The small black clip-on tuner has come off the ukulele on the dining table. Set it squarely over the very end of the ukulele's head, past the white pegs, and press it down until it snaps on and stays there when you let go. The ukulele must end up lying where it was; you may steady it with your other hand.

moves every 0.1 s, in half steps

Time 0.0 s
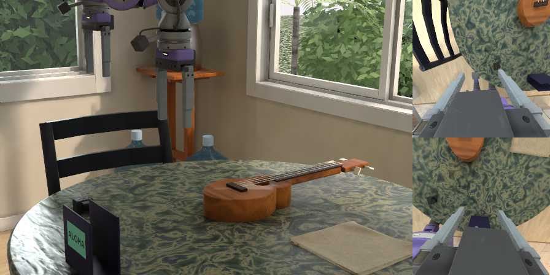C514 R485570555500600502559501419080e381493541 L432559637499600498559499419080e331493614

R500500500500500500484 L500500500500500500486
R510506510503500497500 L499508494500510500500
R524514527506500492500 L497520487500526500500
R542524547507500488500 L496536479500536500500
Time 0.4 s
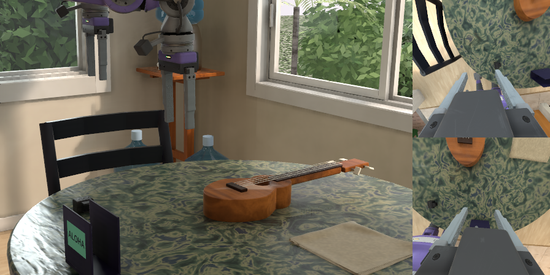C514 R488572558504600505559501419064e383493542 L431562635499600498549499413066e331493614

R558532565509500486500 L496548471500538500500
R567536576510500488500 L495556465500538500500
R569536577510500488500 L493560464500538500500
R569536574509500486500 L491560464500538500500
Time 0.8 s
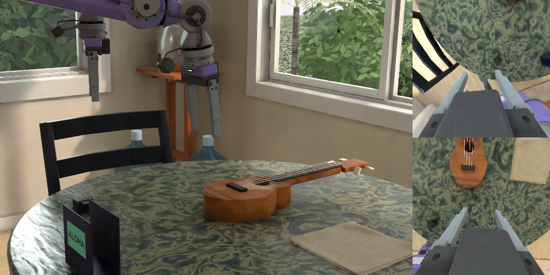C514 R502580574513599511559501420064e392497545 L430574628499600499522499402066e329493613

R569536574509500486500 L491560464500538500500
R570536575510498488500 L491560464500538500500
R570538575510498488500 L493560464499540502500
R569538577509500486500 L493560464499538502500
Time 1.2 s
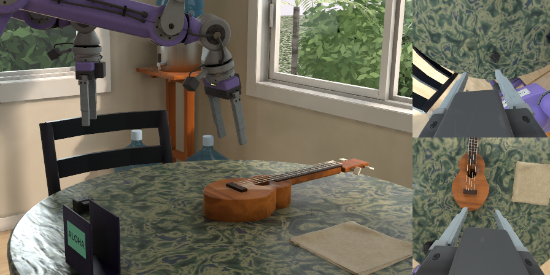C514 R516587589520596517560501420064e404503550 L429585621498600499496499400066e330493613

R567536576509500486500 L495558465500538500500
R567536576510500488500 L494560467500538500500
R569536577511500486500 L494562467500538500500
R569538577510500485500 L495562468500538500500
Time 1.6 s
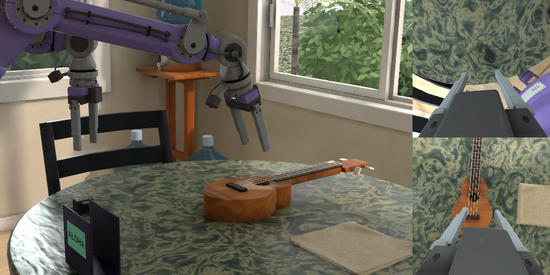C514 R533596607531592524560501420064e416513556 L428600613498600500465499406066e333494613

R567538576509500486500 L497560469500538500500
R566540574509500486500 L496562473499538502500
R564544573510500488500 L495564475499538502500
R561548568510500488500 L495562478500538500500
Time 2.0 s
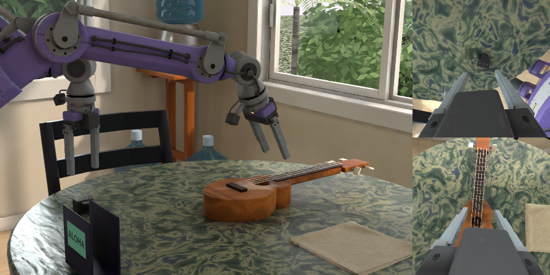C514 R547605624539587530560501420064e426528563 L427614607497600501440499420066e340496612

R554548560509500486500 L497558482500538500500
R540544546509500486500 L499548489500538500500
R526538529510500488500 L499536494500538500500
R514526514509500489500 L500522497500528500500
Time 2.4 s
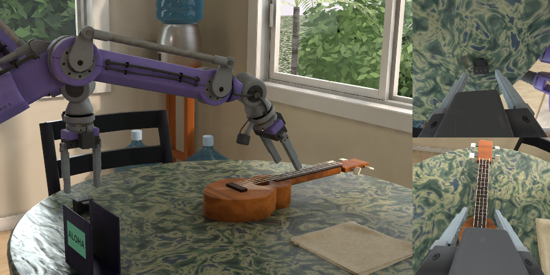C514 R554614632546581535560501420064e432539567 L427624605498600501420499440066e347499611

L498508499500514500500
hold
L500500500
R500500500500500500492
